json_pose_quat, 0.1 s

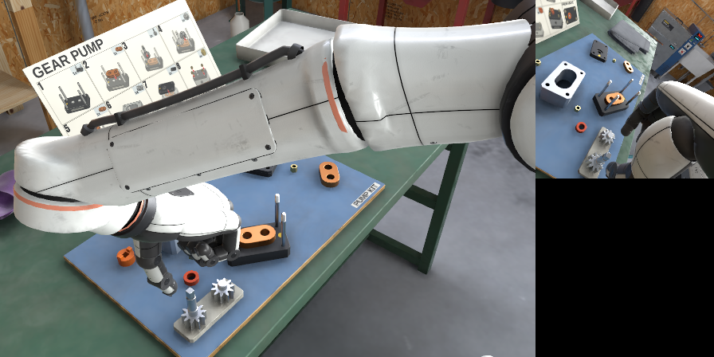R 566 74 146, -1 0 -100, -8 -100 0, 29, tips 21 31 177, 22 102 178, 9 62 105, -14 57 94, -31 55 85. Base. Camera 199 396 708, 44 -62 -64, -82 -58 0
{"arm": {"position": [0.566, 0.074, 0.146], "rotation": [0.002, 0.999, -0.038, -0.003], "gripper": 0.029, "thumb": [0.021, 0.031, 0.177], "index": [0.022, 0.102, 0.178], "middle": [0.009, 0.062, 0.105], "ring": [-0.014, 0.057, 0.094], "little": [-0.031, 0.055, 0.085]}, "base": [0.000, 0.000, 0.000]}

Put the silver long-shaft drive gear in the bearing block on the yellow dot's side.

{"arm": {"position": [0.566, 0.077, 0.131], "rotation": [0.000, 0.999, -0.045, -0.001], "thumb": [0.022, 0.031, 0.177], "index": [0.021, 0.102, 0.178], "middle": [0.008, 0.062, 0.105], "little": [-0.030, 0.055, 0.085]}}
